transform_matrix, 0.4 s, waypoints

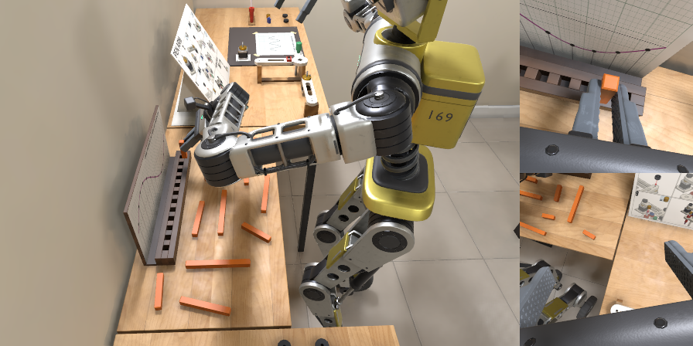R 335 -279 377, 41 40 -82, 71 -70 1, 110. L 534 68 109, 65 22 -72, 36 -93 3, 13. Base. Camera 101 781 769, 21 -69 -69, -96 -29 0
right matrix: 0.574 0.710 0.408 0.335 0.583 -0.704 0.405 -0.279 0.574 0.005 -0.819 0.377; gripper: 0.110
left matrix: 0.667 0.359 0.653 0.534 0.282 -0.933 0.225 0.068 0.690 0.034 -0.723 0.109; gripper: 0.013
base: 0.000 0.000 0.000

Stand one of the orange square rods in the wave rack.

right matrix: 0.574 0.710 0.407 0.335 0.584 -0.704 0.405 -0.279 0.575 0.005 -0.818 0.377
left matrix: 0.665 0.329 0.671 0.552 0.236 -0.944 0.229 0.065 0.709 0.006 -0.705 0.091; gripper: 0.000
